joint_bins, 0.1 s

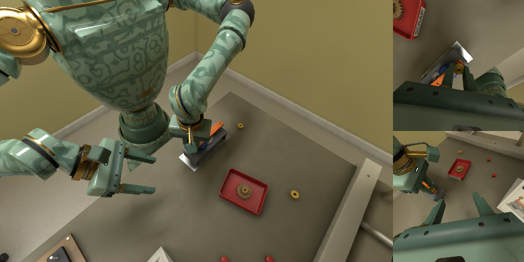R joints 48 74 -45 127 -114 50 -16, 483 -223 176, 51 58 -64, 75 -66 1, 66. L joints 101 -1 -104 80 -113 92 -4, 466 -62 91, 0 1 -100, -84 -54 -1, 21. Torso joints 286. Base. Camera 676 -265 588, -39 42 -82, 73 68 0

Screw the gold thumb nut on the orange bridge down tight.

128 128 128 128 128 128 128 153 131 128 124 130 132 124 87 36 128 128 128 128
